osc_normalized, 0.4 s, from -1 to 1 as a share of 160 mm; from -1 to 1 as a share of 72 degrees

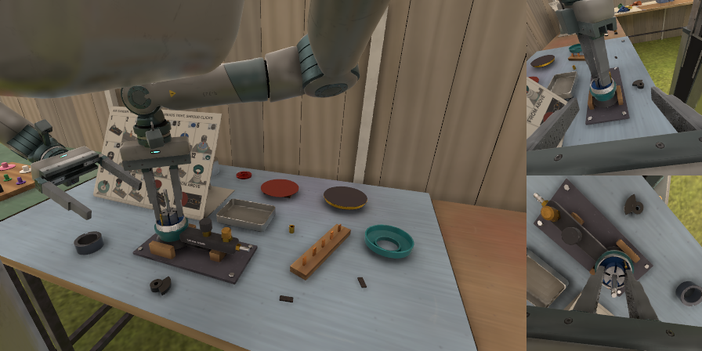R 306 183 98, 0 0 -100, -60 80 0, 35. L 272 308 129, 0 -91 -41, -100 0 0, 128. Base. Camera -105 -228 431, 83 36 -42, 38 -92 -2

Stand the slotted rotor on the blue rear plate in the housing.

[0.003, 0.003, 0.000, 0.000, 0.000, 0.000, 0.22, 0.000, 0.000, 0.000, 0.000, 0.000, 0.000, -1.00, 0.000, 0.000, 0.000]
